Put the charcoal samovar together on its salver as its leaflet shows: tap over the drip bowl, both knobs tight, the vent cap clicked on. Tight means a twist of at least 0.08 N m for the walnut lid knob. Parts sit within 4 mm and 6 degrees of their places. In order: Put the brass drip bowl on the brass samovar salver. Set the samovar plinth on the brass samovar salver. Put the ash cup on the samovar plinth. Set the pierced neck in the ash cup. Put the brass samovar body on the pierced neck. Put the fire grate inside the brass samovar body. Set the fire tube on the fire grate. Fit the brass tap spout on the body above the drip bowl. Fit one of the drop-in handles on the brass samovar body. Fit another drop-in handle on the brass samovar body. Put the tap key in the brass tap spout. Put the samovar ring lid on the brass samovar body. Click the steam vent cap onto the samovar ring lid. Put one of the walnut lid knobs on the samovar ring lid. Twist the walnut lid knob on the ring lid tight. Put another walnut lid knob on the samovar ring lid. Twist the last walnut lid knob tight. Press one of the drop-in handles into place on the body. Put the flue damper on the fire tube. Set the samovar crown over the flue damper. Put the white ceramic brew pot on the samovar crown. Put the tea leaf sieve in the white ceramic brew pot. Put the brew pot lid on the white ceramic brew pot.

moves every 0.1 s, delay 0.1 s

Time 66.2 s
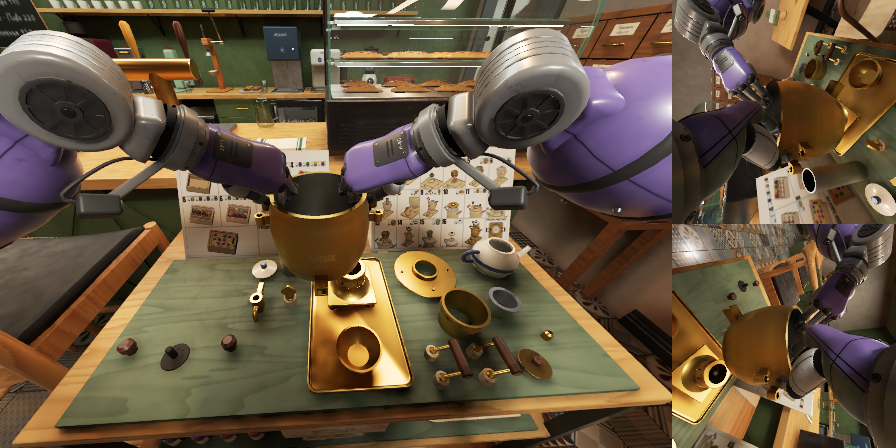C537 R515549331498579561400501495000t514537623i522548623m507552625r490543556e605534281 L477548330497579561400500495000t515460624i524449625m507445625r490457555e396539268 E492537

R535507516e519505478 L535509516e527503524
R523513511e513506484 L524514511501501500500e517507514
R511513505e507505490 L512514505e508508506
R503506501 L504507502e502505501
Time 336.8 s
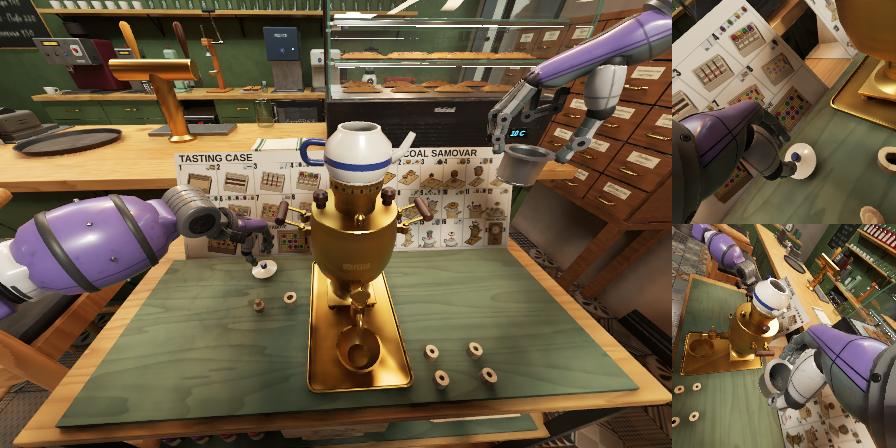C537 R561522327500600500418500557056t515512624i524582625m506583625r490542556e612520271 L451602351500600500467500406031t515476624i523430625m506431625r490460566e398548268 E492537

R452468508
R449471508
R447474509e465475525
R446478509e464475521
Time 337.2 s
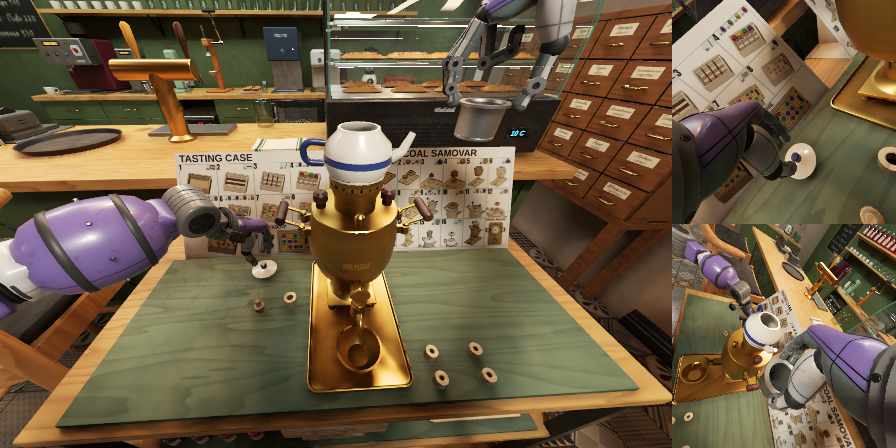C537 R541509330500600500418500557056t515512624i524582625m506583625r490542556e598510283 L451601351500600500467500406031t515476624i523430625m506431625r490460566e398548268 E492537

R445481509e461477520
R444486509e460481519
R444491509e459483517
R455502507
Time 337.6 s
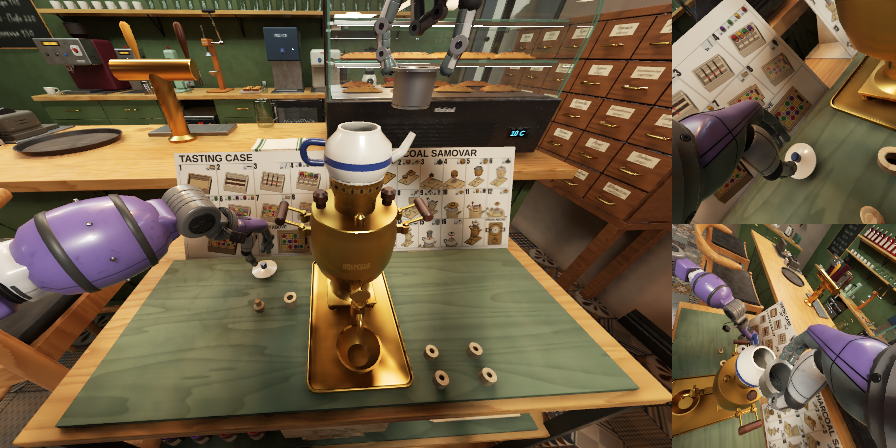C537 R518502334500600500418500557056t515512624i524582625m506583625r490542556e581502291 L451602351500600500467500406031t515476624i523430625m506431625r490460566e398548268 E492537

R473515504
R489518501
R498510501
R500502500
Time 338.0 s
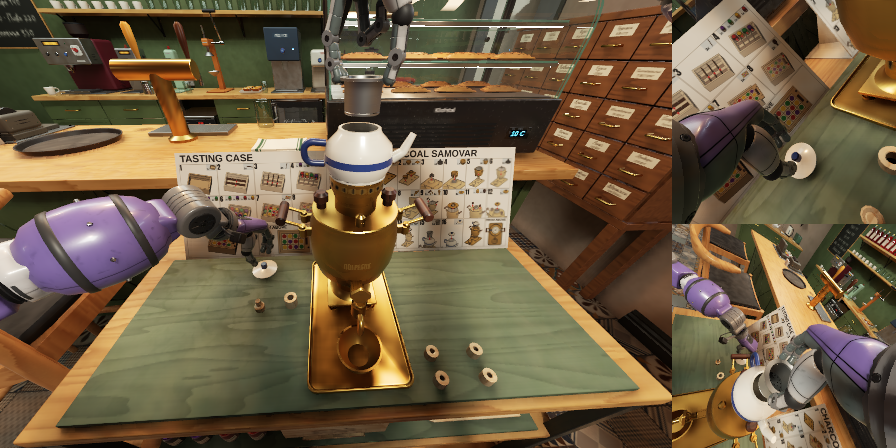C537 R507507336500600500418500557056t515512624i524582625m506583625r490542556e578503293 L451602351500600500467500406031t515476624i523430625m506431625r490460566e398548268 E492537

hold
hold
hold
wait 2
R500506500
